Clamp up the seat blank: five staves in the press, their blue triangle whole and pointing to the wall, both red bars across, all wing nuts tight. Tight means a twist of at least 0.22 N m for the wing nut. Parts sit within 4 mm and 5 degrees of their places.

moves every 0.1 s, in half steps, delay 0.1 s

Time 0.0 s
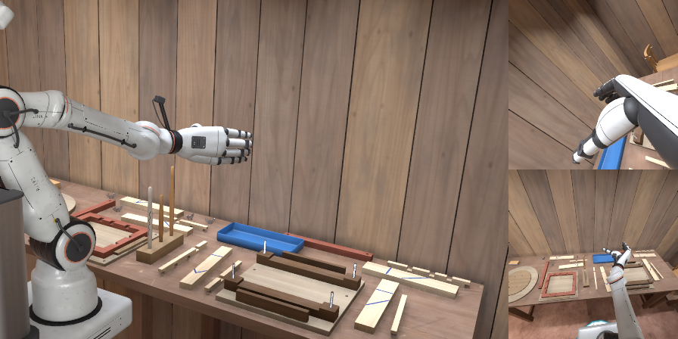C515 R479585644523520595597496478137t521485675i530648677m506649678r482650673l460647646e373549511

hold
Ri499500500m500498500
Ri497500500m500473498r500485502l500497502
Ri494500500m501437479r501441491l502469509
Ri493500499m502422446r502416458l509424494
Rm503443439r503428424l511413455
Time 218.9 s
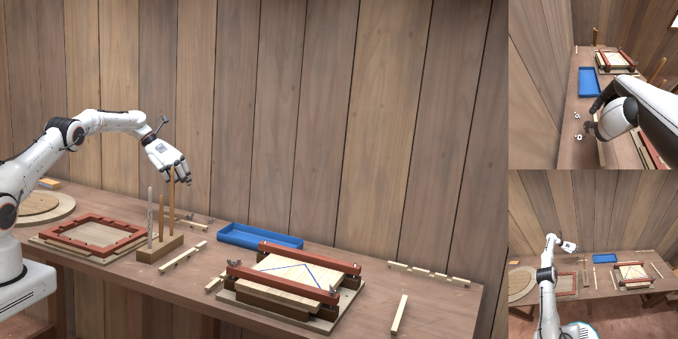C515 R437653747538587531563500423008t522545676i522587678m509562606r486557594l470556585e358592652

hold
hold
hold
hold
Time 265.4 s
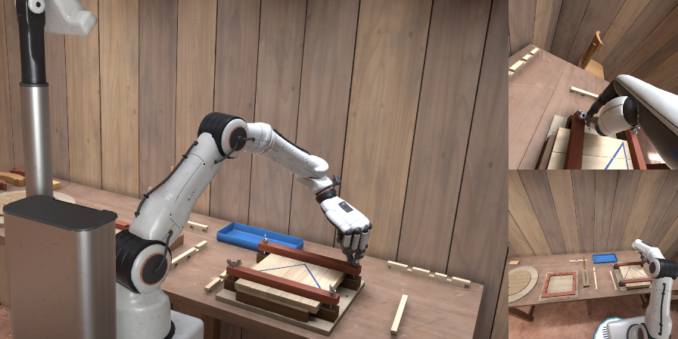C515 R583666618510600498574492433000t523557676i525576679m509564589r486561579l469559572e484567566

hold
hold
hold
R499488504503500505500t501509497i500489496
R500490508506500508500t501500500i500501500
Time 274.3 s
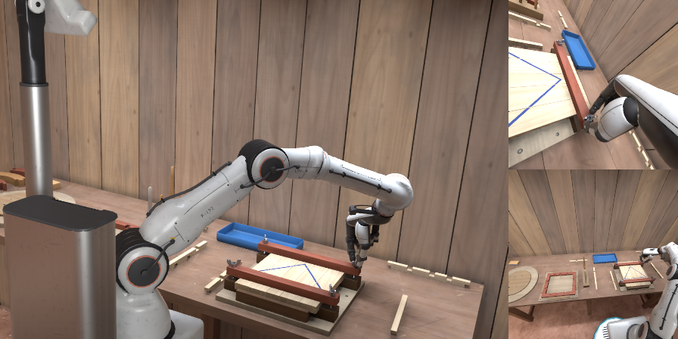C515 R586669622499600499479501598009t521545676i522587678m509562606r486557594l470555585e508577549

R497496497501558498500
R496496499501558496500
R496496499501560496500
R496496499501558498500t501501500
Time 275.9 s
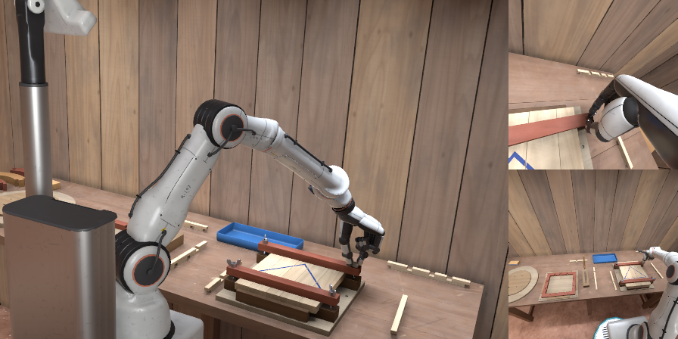C515 R586669622499600501592501539006t518547676i523586678m509562599r486557588l470556579e483557549

R501496498499550497500t504505499i500495499m500500496r500501496l500501497
R501496498497556497500t505503500i500497500m500500496l500501497
R499496497496562499500t505503500m500501498r499502498l500501499
R499496497498562499500t506503500i499498499m500501500r499502500l500500501
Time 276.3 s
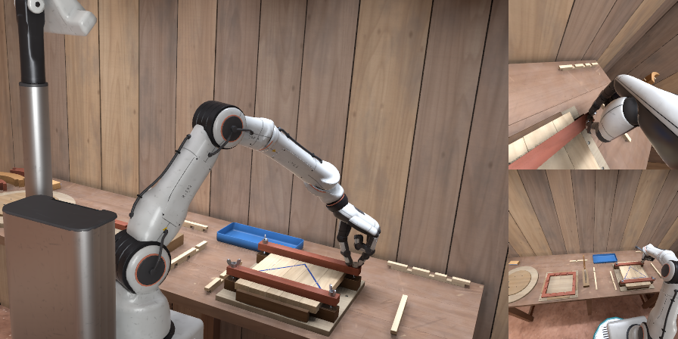C515 R586669622500600501600500496007t516546676i523586678m509562593r486558583l470558575e483560556

R499498497498560499500t506502500i499499499m500500503r499501502l500499502
R497496495497558501500m500499504r500499504l501499503
R495496496497544501500t507502500i498500500m500499505r500499504l501499503
Rt508501500m500500504r500499504l501499503
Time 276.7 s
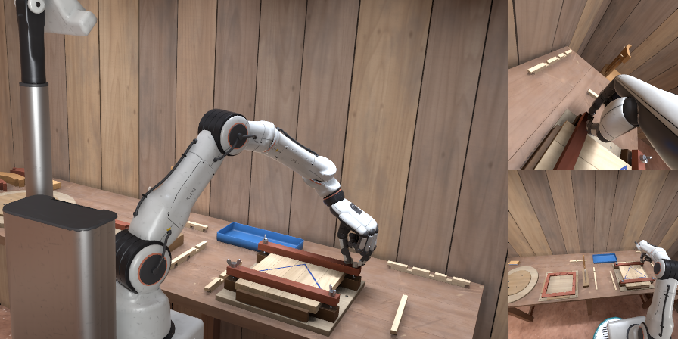C515 R586668622500600501591501458007t513546676i524586678m509562596r486559585l469557577e486565562

R495496494497506501500i498500500m500500504r500500503l501499503
R495498494497504501500r500500503
Rm500500502l500500502
Rm500500502
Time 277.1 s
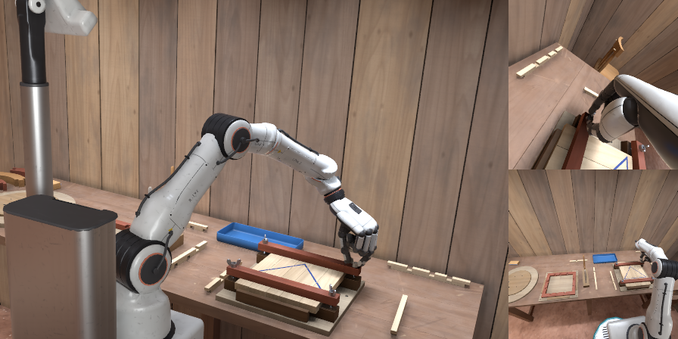C515 R586668622500600501587500451008t512545676i524586678m509562601r486558589l470556581e487567564

R494496494499500502500r500499501
R494496494499490502500r500499501
R494496494498480499500l501500501
R494496494500472500500r500500501
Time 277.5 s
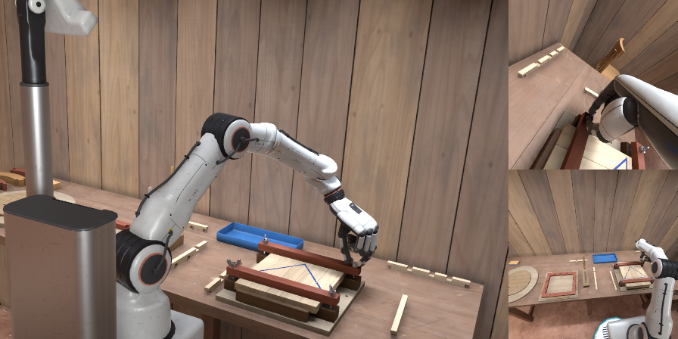C515 R586668622500600500589500455008t514545676i524586678m509562602r486557591l469556582e486566564

R495494494500468500500m500500501
R497490495500468500500
R497480495500472500500i499500500
R499462497500480500500
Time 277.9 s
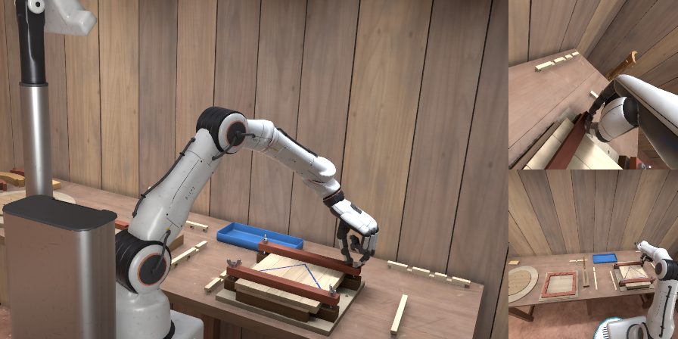C515 R586668622500600499598500479008t520545676i523588678m509562603r486557592l470556583e483561558

R496450492t501503500i500498499
R488448477502500501500t500499501i499500500m500500502r500500502l500500502
R476456455502506501500
R463474430500510500500t500498500
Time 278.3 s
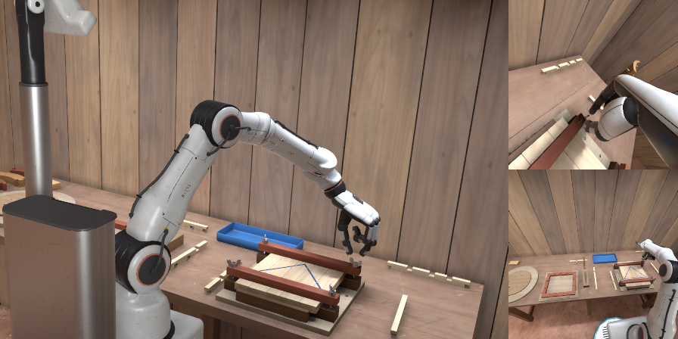C515 R585659619500600500599500484006t521547676i522586678m509562604r486557592l470556583e480557554

R455494417500512500500
R452508412500514500500
R453514408497514501500
R455516410497514501500
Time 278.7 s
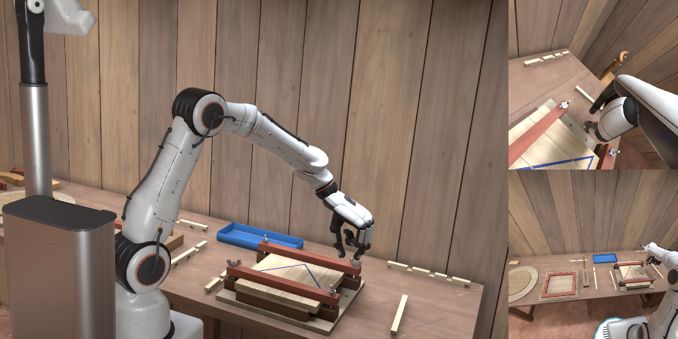C515 R576657602501600501597500475008t521545676i522588678m509562605r486557594l470556585e471549544

R453516410497514501500
R457514417497510501500
R462512427497508501500
R471514445
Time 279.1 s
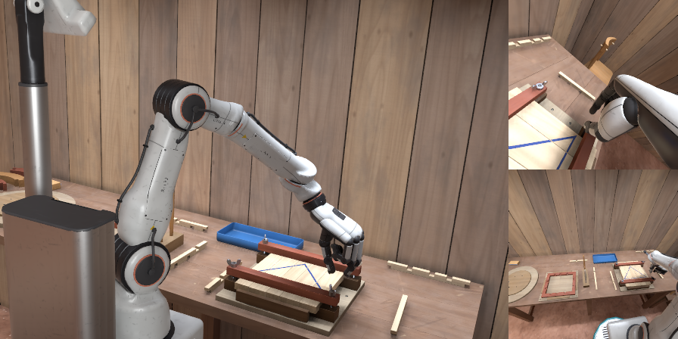C515 R566661581501600501594499466008t521545676i522588678m509562605r486557594l470556585e460544533

R480514464
R490508484
hold
R500500500499500502500
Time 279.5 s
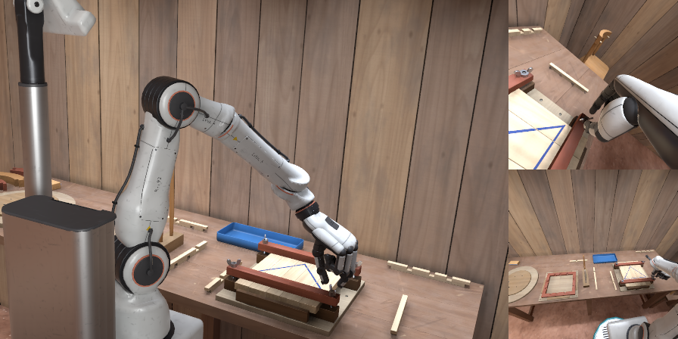C515 R562663575501600500594500465008t521545676i522588678m509562605r486557594l470556585e458543531

hold
hold
R501504498500502500500
R501510498
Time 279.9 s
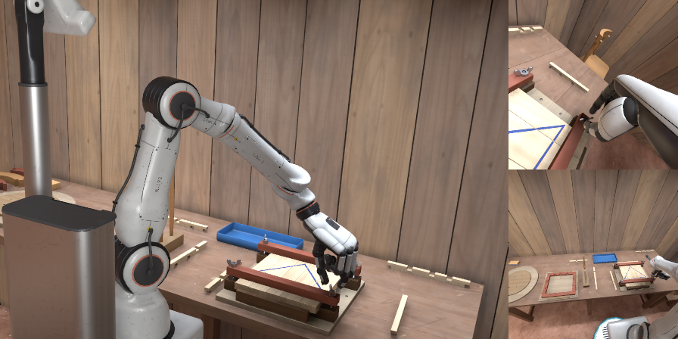C515 R562663575500600500594500465008t521545676i522588678m509562605r486557594l470556585e459543531

R501516498
R500518500500502500500
R498514499500510500500
R498506499501520498500
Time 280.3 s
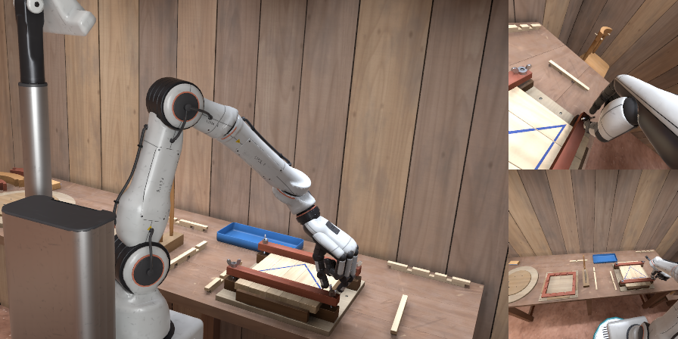C515 R563667574499600500593501463008t521545676i522588678m509562605r486557594l470556585e461544532

R500502500500534500500
R500500500500544500500
R499502502498548499500
R498500499497550501500
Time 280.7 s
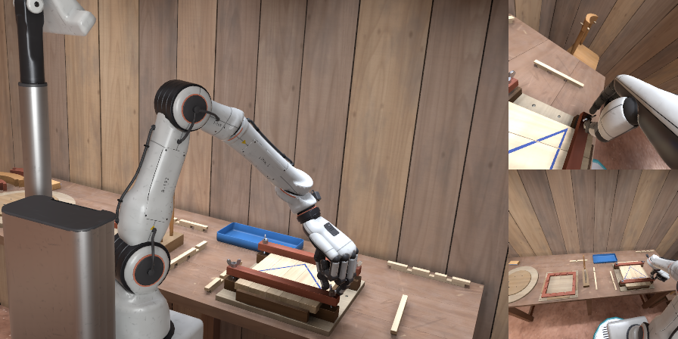C515 R563667574500600501581500442008t521545676i522588678m509562605r486557594l470556585e465546537

R498500499499550502500
R498500499499550502500
R498500499499550502500
R496500499499546502500t505502500
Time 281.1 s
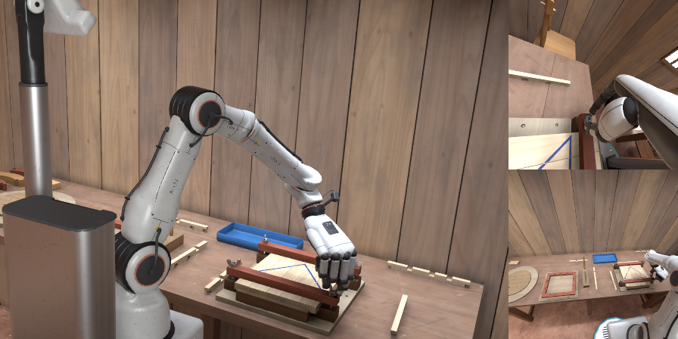C515 R563667575500600500550500413010t516544676i522589679m509562605r486557594l470556585e474551545

R494500498499530502500t509502501i499498499
Rt513503501
Rt515503501
Rt517504500i498497499
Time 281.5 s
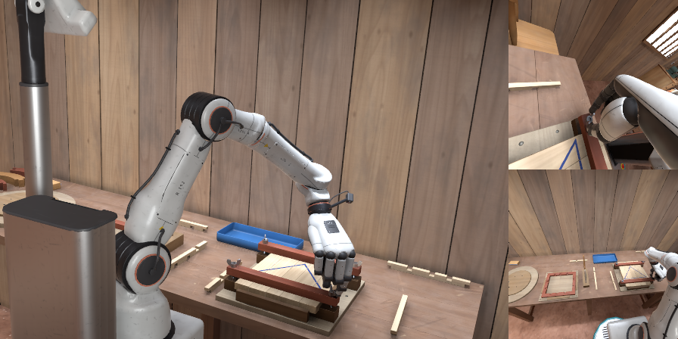C515 R563667575500600500535500406011t512544676i523589679m509562605r486557594l470556585e477553547

Rt518504500
Rt519504500
Rt519505500i497496499
Rt520505499
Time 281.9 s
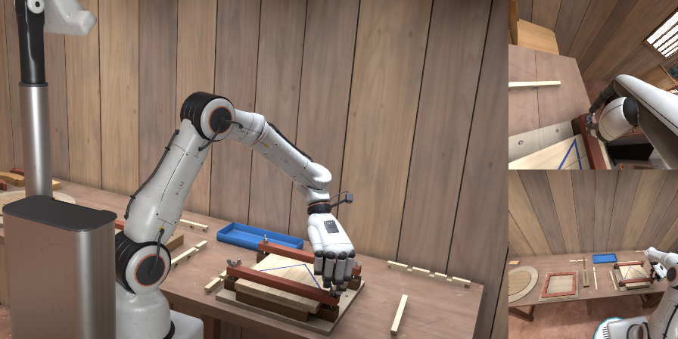C515 R563667575500600500536500407011t515544677i523589679m509562605r486557594l470556585e476553547

Rt520505499i497495498
Rt521505498
Ri498495498
Rt520506499
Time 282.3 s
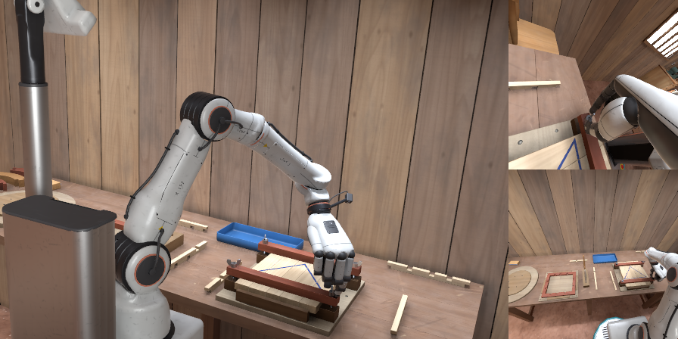C515 R562668575500600500536500407010t519544676i522589678m509562605r486557594l470556585e476553547

Rt510505499i499496499
R498498499500498500500t505509498i501492498m500500497r500500498l500500498
R498500499500488500500t504514496i502487496m500499495r500500496l501500496
R496498499500476500500t504515496i502486496r500500496
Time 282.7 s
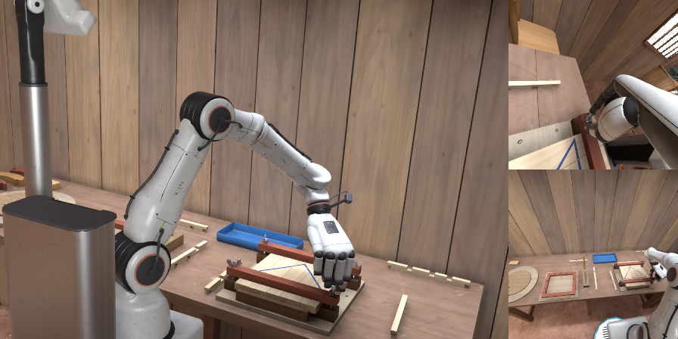C515 R562668575500600500537500407010t519544676i522589678m509562605r486557593l470556585e476552547

R496498499500470500500m500500495r500500496l501501496
R498492499501468498500m500500495r500500496l501501496
R498486499501466498500r500501496
R496474501500472500500t503506499i501494499m500500496r500501496l500501497
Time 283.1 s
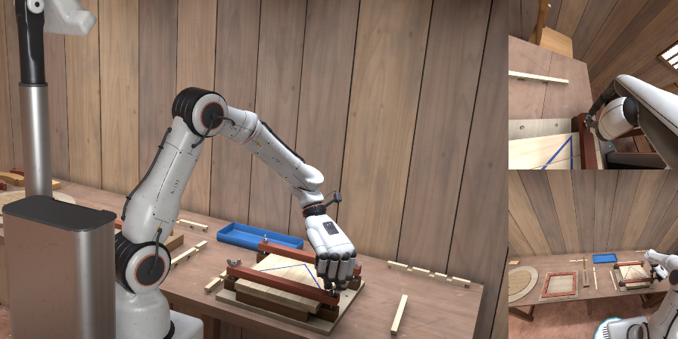C515 R562668575500600500557500418000t519551675i523582676m509562598r486557588l470557579e471549543

R493458502500482500500t503502500i500498500m500500496r500501496l500501497
R484464510500484500500t501496502i500503501m500500496r500501496l500501497
R473482519500474500500t499489503i498511502m499500504r500499504l500499503
R466494523500466500500
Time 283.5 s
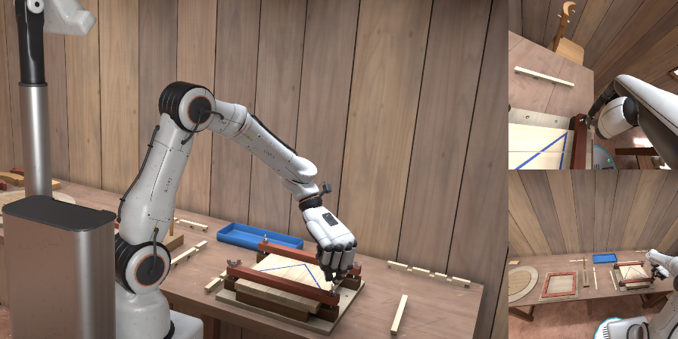C515 R561661576500600500570500429000t522555674i524578676m510562593r486558583l470558575e465546538

R466494523501464498500l500499504
R468494522503464499500i499502501m500500503r500500503l500499502
R468496522502462501500m500500503r500500503l500500502
R471496520502464501500m500500503l500500502
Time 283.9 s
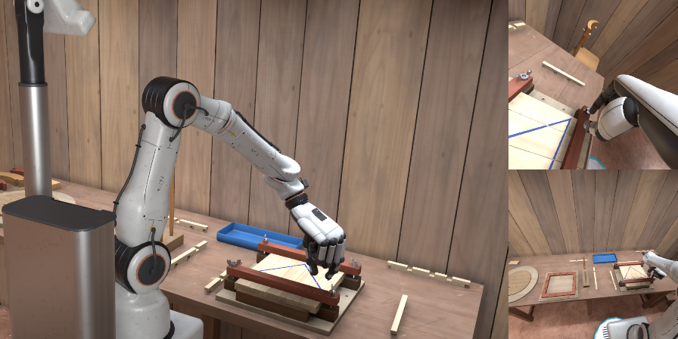C515 R553660582500600500589500454008t521546677i522588678m509561599r486557589l469556580e455543531

R471494520502464501500i500499500m500500503r500500503l500500502
R471496520500464500500m500500503r500500503l500500502
R473496521500464500500m500500503l501500502
R472496523502462501500m500501503l501500502
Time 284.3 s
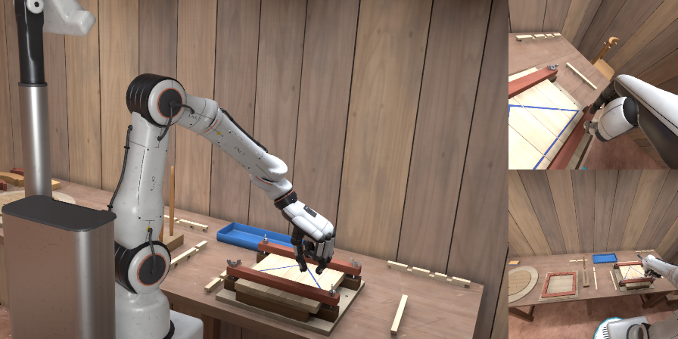C515 R547659586500600499597499477008t521546677i522588678m509561602r486557592l469556582e451542527

R474494521502464501500
R475496519501464503500l500499501
R477496520501464503500
R478496523502464501500
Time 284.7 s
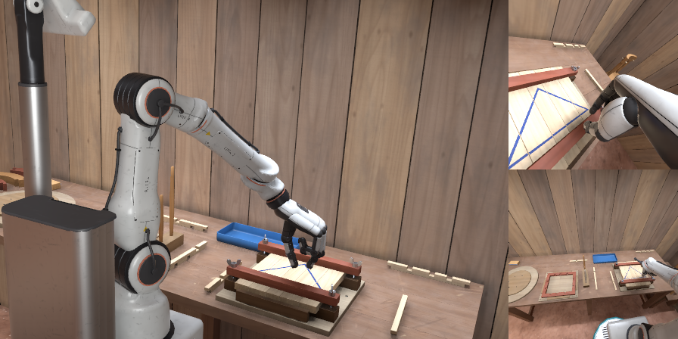C515 R542659591500600499600500505008t521545677i522588678m509562605r486557593l470556584e446541522

R482494526502464501500
R482494524502464501500
R480496523504464501500
R478496523503462503500
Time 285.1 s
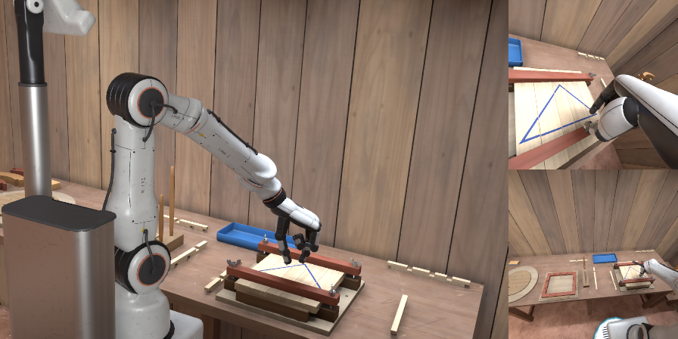C515 R537658597501600499593500536008t521546677i522588678m509562605r486557593l469555584e442541519

R480496523501462503500
R484496524502464501500
R484496524502466501500
R484494524502468501500
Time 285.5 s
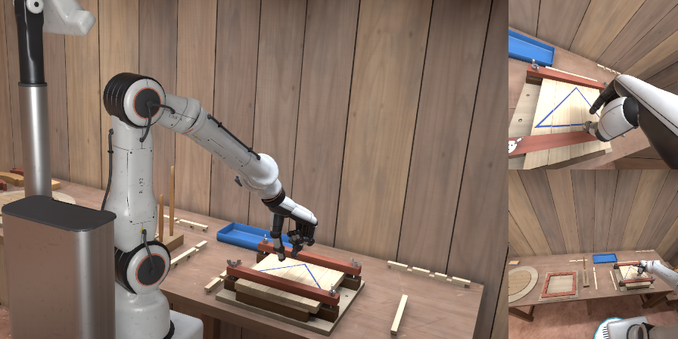C515 R532657602501600499579500561008t521546677i522588678m509562605r486557593l469555584e442541519

R485494527502468501500
R485496527503466503500
R486496525503464503500
R488496526503464503500
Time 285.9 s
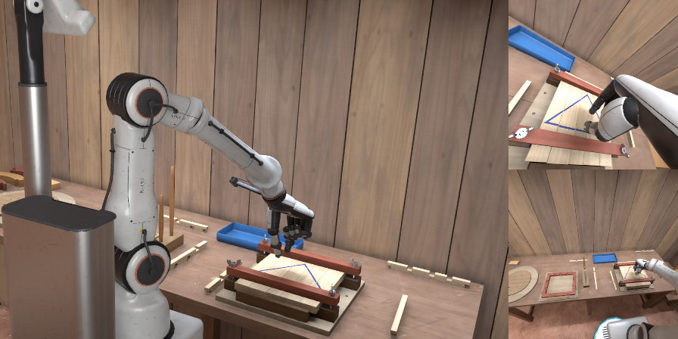C515 R529657608501600499561500579008t521545677i522588678m509562605r486557593l469555584e444541521

R487496529501464503500
R487498529501464503500
R489496530503462503500
R491496529503464503500
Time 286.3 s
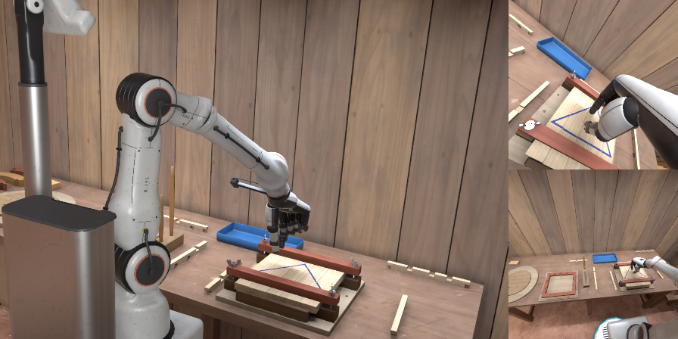C515 R526656613501600499540501592008t521545677i522588678m509562605r486557593l469555584e448542523

R491496529501464503500
R489496528501464503500
R491496529503464503500
R493496529503462503500
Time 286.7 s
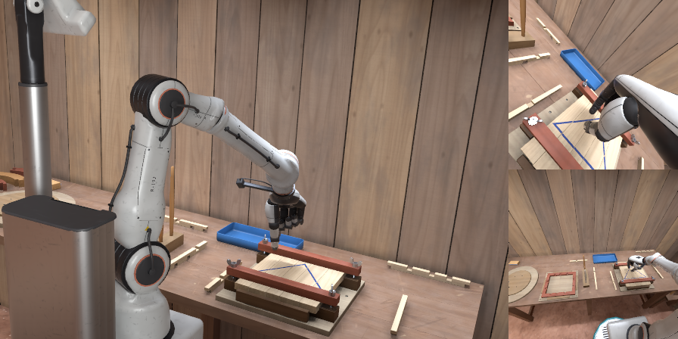C515 R524656620501600499509501600008t521546677i522588678m509562605r486557593l469555584e455543530

R494496532501462503500
R496496532501464503500
R494496532501464503500
R492496531501464503500
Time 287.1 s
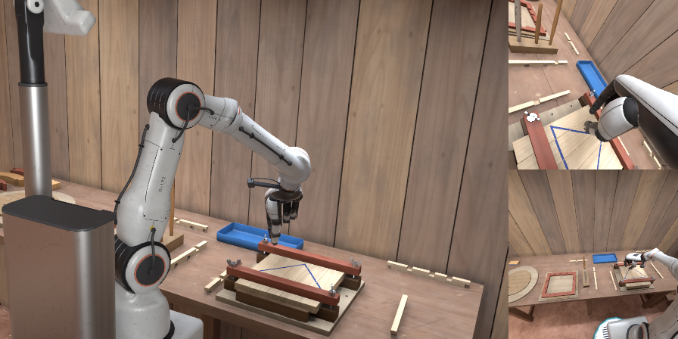C515 R522655627501600500484501599008t521546677i522588678m509562605r486557593l469555584e461545535

R492496533499464502500
R494496534499464502500
R496498534502464501500
R494498534502464501500
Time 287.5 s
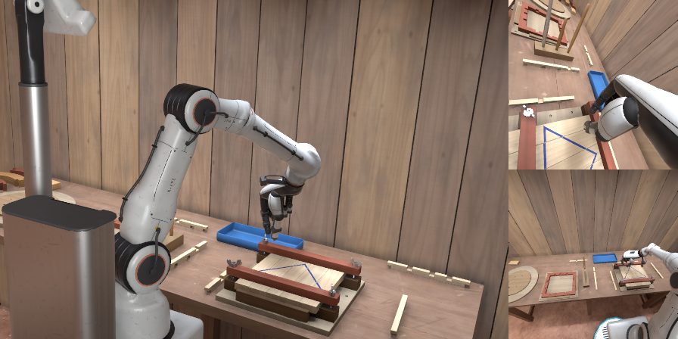C515 R521654634501600499457501590008t521545677i522588678m509562605r486557593l469555584e469549543

R494498534499464502500
R494498534499464502500
R493500536499464502500
R493502537500462500500
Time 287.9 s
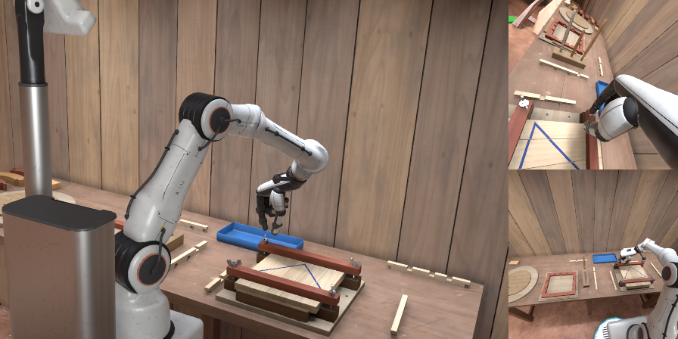C515 R519654643500600500431500573008t521546677i522588678m509562605r486557593l469555584e478556555

R494504538500462500500
R494508538499464502500
R493514536499466502500
R492520533502470501500
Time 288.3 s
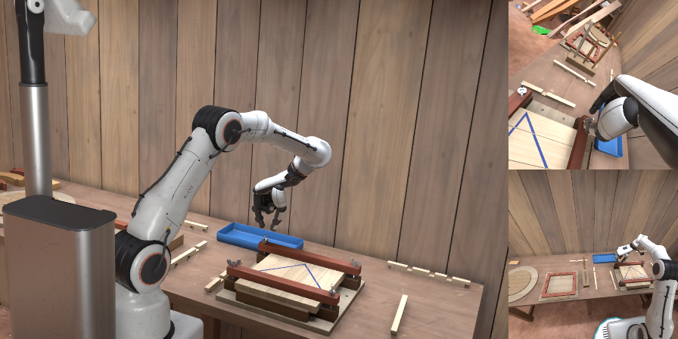C515 R518656651500600500413500550008t521546677i522588678m509562605r486557593l469555584e484567566

R495530524500484500500
R495532515500494500500
R498522508
hold
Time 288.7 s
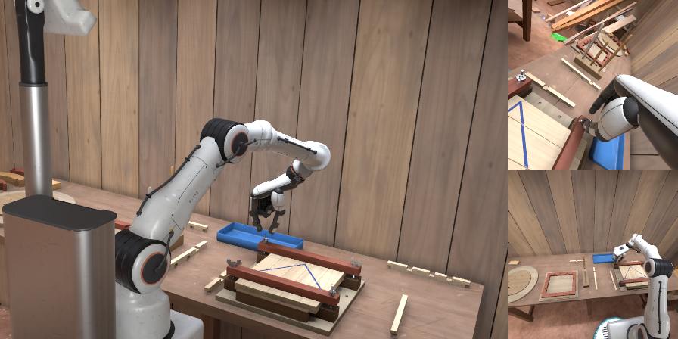C515 R517662656500600500408500539008t521546677i522588678m509562605r486557593l469555584e486572571

hold
hold
R502508494
R504516493
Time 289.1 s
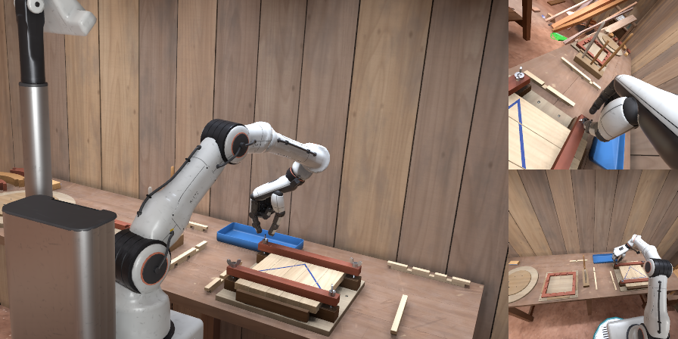C515 R517662657500600500408500539008t521546677i522588678m509562605r486557593l469555584e486572571

R506520495
R503516499
R501512498500510500500
R499508497500522500500
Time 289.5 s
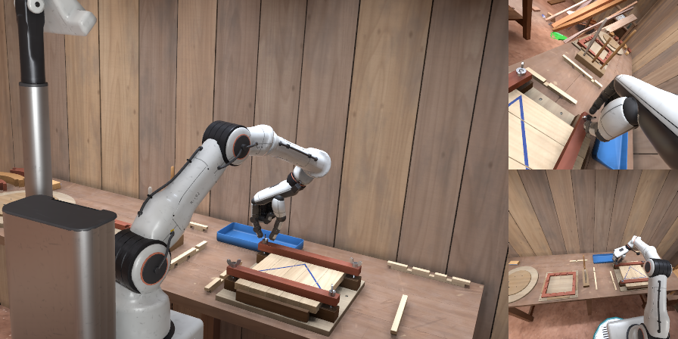C515 R518667656500600500409500540008t521546677i522588678m509562605r486557593l469555584e487573571

R499502497501538498500
R498498499501554498500
R499496497503562499500
R499498496503564499500
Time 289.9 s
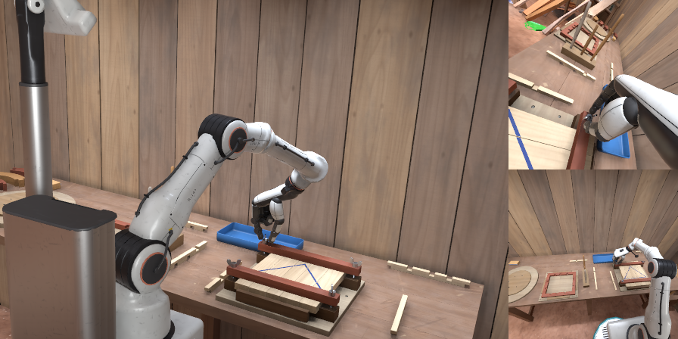C515 R518668656500600499427501568008t521546677i522588678m509562605r486557593l469555584e482564564

R499496496503564499500
R499496497503564499500
R499496497503564497500t502500500
R501496498503564497500
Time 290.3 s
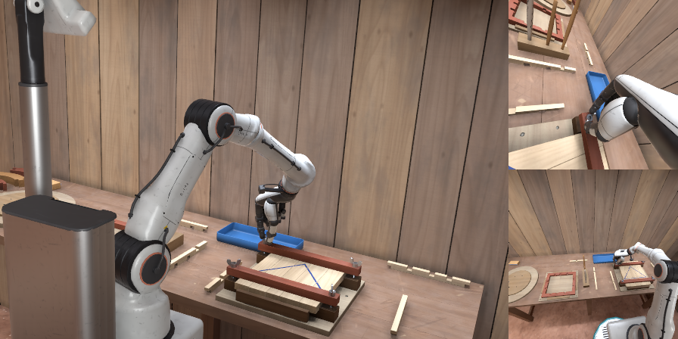C515 R518668656499600499461501592009t519545677i522588679m509562605r486557593l469555584e476557558

R501496498501562496500t503501500i499499499
R501496498501560496500
R501496496501550496500t504501500
R501496496501540498500t504502500
